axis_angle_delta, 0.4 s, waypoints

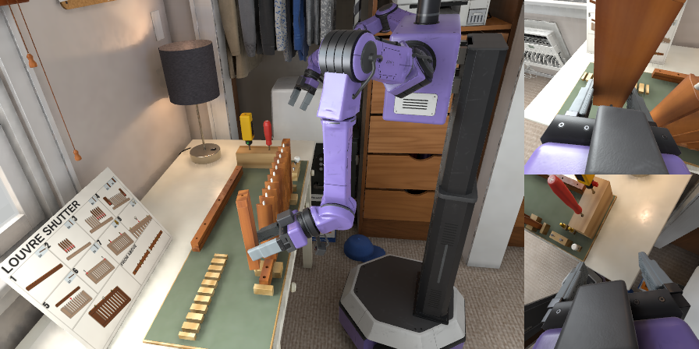R 532 -209 202, 32 50 -81, 76 -64 -9, 94. L 335 639 169, 83 42 -38, 39 -91 -16, 59. Base. Camera 5 1208 746, 40 -77 -50, -91 -41 -9

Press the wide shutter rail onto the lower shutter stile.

right position: 0.0 0.0 0.0
left position: -1.0 -3.7 -5.6; rotation: -0.51 -0.49 -0.71 14.3; gripper: 5.0
base: 0.0 0.0 0.0
